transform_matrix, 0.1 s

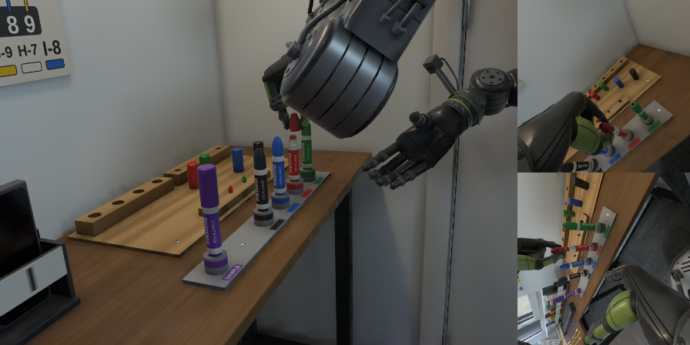R 232 113 840, -6 100 8, 61 10 -79, 96, tips 15 -12 123, 21 106 124, 4 106 125, -13 107 122, -28 104 102. L 384 177 874, 0 1 -100, -97 -23 0, 6, tips 16 -31 124, 16 -59 126, 7 -45 63, -10 -43 56, -22 -42 51. Camera -161 775 1045, 70 -65 -30, -70 -71 -6
right matrix: 0.791 0.609 -0.059 0.232 -0.001 0.097 0.995 0.113 0.612 -0.787 0.077 0.840; gripper: 0.096; thumb: 0.015 -0.012 0.123; index: 0.021 0.106 0.124; middle: 0.004 0.106 0.125; ring: -0.013 0.107 0.122; little: -0.028 0.104 0.102
left matrix: 0.233 -0.972 -0.004 0.384 -0.972 -0.233 0.006 0.177 -0.007 0.003 -1.000 0.874; gripper: 0.006; thumb: 0.016 -0.031 0.124; index: 0.016 -0.059 0.126; middle: 0.007 -0.045 0.063; ring: -0.010 -0.043 0.056; little: -0.022 -0.042 0.051

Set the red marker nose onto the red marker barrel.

right matrix: 0.791 0.609 -0.059 0.233 0.000 0.097 0.995 0.113 0.612 -0.787 0.077 0.840
left matrix: 0.233 -0.972 -0.002 0.384 -0.972 -0.233 0.023 0.178 -0.023 -0.003 -1.000 0.872; gripper: 0.000; thumb: 0.017 -0.041 0.121; index: 0.018 -0.050 0.123; ring: -0.010 -0.044 0.055; little: -0.021 -0.042 0.051
